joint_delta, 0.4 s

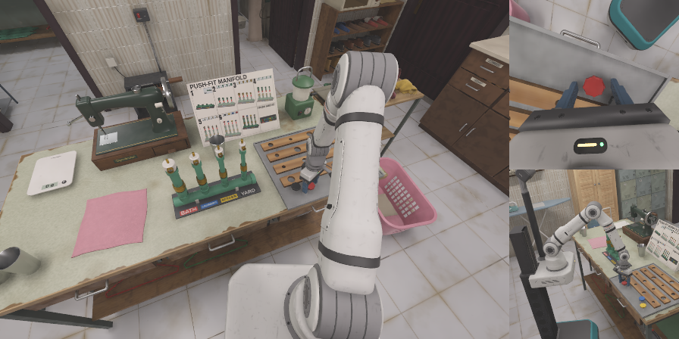R joints 8 49 111 -10 24 -44, 531 -78 27, -7 -6 -100, -71 70 0, 62. Torso joints 580. Camera -1 151 805, 62 1 -78, 1 -100 0

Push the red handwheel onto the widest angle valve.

R500500499500501500465
